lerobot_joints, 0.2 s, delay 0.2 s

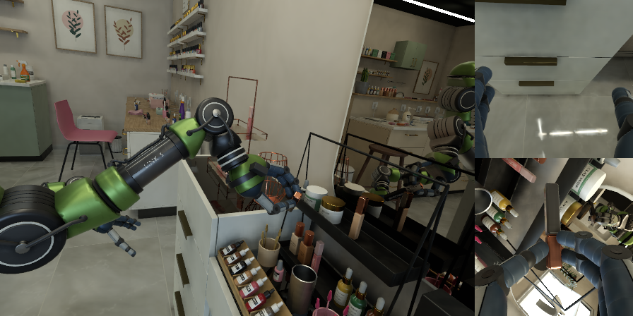R joints -13 42 82 -34 -100 -20, 821 -155 993, 89 -11 -44, 41 60 69, 9, tips 0 -14 144, 12 11 145, -12 13 146. L joints 19 -17 105 58 -73 37, 502 227 674, 76 -5 -65, -8 -100 -2, 126, tips 0 75 145, 12 -74 147, -12 -74 147. Torso joints 495. Camera 503 -580 1231, 38 88 -30, 93 -36 11
{"right_j1.pos": -13.0, "right_j2.pos": 41.7, "right_j3.pos": 82.1, "right_j4.pos": -34.0, "right_j5.pos": -100.3, "right_j6.pos": -19.6, "right_grip.pos": 7, "right_thumb_x.pos": 0.0, "right_thumb_y.pos": -13.8, "right_thumb_z.pos": 144.2, "right_index_x.pos": 11.5, "right_index_y.pos": 11.4, "right_index_z.pos": 145.4, "right_middle_x.pos": -11.5, "right_middle_y.pos": 12.7, "right_middle_z.pos": 146.2, "left_j1.pos": 18.7, "left_j2.pos": -16.5, "left_j3.pos": 105.2, "left_j4.pos": 58.3, "left_j5.pos": -72.8, "left_j6.pos": 36.7, "left_grip.pos": 100, "left_thumb_x.pos": 0.0, "left_thumb_y.pos": 75.2, "left_thumb_z.pos": 145.4, "left_index_x.pos": 11.5, "left_index_y.pos": -74.1, "left_index_z.pos": 146.5, "left_middle_x.pos": -11.5, "left_middle_y.pos": -74.1, "left_middle_z.pos": 146.5, "t1.pos": 495.5}

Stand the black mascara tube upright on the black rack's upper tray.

{"right_j1.pos": -5.1, "right_j2.pos": 44.9, "right_j3.pos": 83.6, "right_j4.pos": -44.5, "right_j5.pos": -90.9, "right_j6.pos": -63.4, "right_grip.pos": 0, "right_thumb_x.pos": 0.0, "right_thumb_y.pos": -4.3, "right_thumb_z.pos": 140.8, "right_index_x.pos": 11.5, "right_index_y.pos": 5.3, "right_index_z.pos": 142.8, "right_middle_x.pos": -11.5, "right_middle_y.pos": 0.3, "right_middle_z.pos": 140.7, "left_j1.pos": 18.7, "left_j2.pos": -16.6, "left_j3.pos": 105.2, "left_j4.pos": 58.2, "left_j5.pos": -72.8, "left_j6.pos": 36.8, "left_grip.pos": 100, "left_thumb_x.pos": 0.0, "left_thumb_y.pos": 75.2, "left_thumb_z.pos": 145.4, "left_index_x.pos": 11.5, "left_index_y.pos": -74.1, "left_index_z.pos": 146.5, "left_middle_x.pos": -11.5, "left_middle_y.pos": -74.1, "left_middle_z.pos": 146.5, "t1.pos": 495.4}
